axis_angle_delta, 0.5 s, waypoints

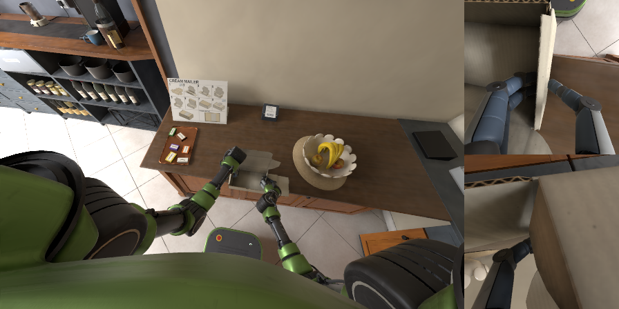R 493 -129 24, 79 24 -57, -17 97 17, 0, tips 0 -7 145, 12 7 145, -12 7 146. L 483 83 32, 0 -20 -98, -1 98 -20, 13, tips 0 17 143, 12 -13 145, -12 -13 145. Base. Camera 98 11 925, 50 9 -86, 18 -98 0

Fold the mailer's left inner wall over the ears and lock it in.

right position: 0.0 0.1 -0.3; rotation: -0.23 0.10 0.97 0.3; thumb: 0.0 2.7 -1.5; index: 0.0 -2.5 -1.5; middle: 0.0 -2.2 -1.3
left position: -0.3 0.3 0.0; rotation: -1.00 -0.02 0.03 16.0; gripper: 0.0; thumb: 0.0 -0.9 -0.2; index: 0.0 0.7 -0.1; middle: 0.0 0.7 -0.1
